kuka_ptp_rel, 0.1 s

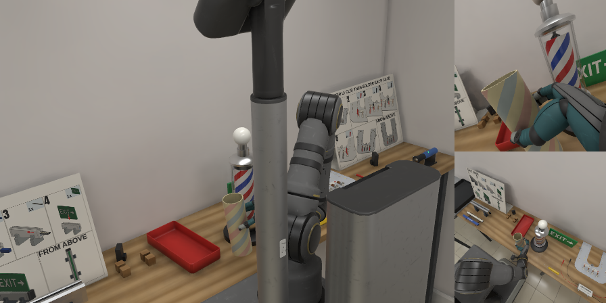R joints 70 30 12 137 84 67 -89, 361 -91 134, 32 87 -38, 94 -35 0, 51, tips 12 7 105, 18 71 105, 4 71 105. Torso joints 516. Base. Camera -574 607 831, 75 -54 -39, -60 -80 -6

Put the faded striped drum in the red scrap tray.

PTP_REL {A1 -5.38, A2 -5.69, A3 3.30, A4 0.54, A5 3.98, A6 -10.51, A7 0.93}
GRIP(36.7)
SET_thumb({thumb_x 0.3, thumb_y 2.6, thumb_z -0.6})
SET_index({index_x 0.0, index_y -1.9, index_z -0.5})
